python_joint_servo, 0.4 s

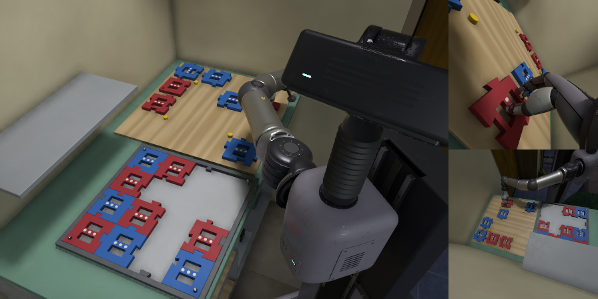R joints 96 91 -83 63 -53 97 59, -107 -671 865, 7 -17 -98, 81 -56 16, 35, tips 19 14 107, 18 62 105, 3 61 105, -8 34 54. Torso joints 709. Base. Camera 372 321 1655, -23 -69 -69, -95 31 0
arm.servo_j([1.681, 1.582, -1.456, 1.092, -0.929, 1.691, 1.026])
arm.gripper.move(0.035)
arm.move_thumb(0.019, 0.014, 0.107)
arm.move_index(0.018, 0.062, 0.105)
arm.move_middle(0.003, 0.061, 0.105)
arm.move_ring(-0.008, 0.034, 0.054)
torso.move(0.709)
base.move(0.000, 0.000, 0.000)

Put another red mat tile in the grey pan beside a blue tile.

arm.servo_j([1.692, 1.672, -1.445, 0.983, -0.958, 1.692, 1.010])
arm.gripper.move(0.036)
arm.move_thumb(0.019, 0.013, 0.107)
arm.move_ring(-0.008, 0.034, 0.053)
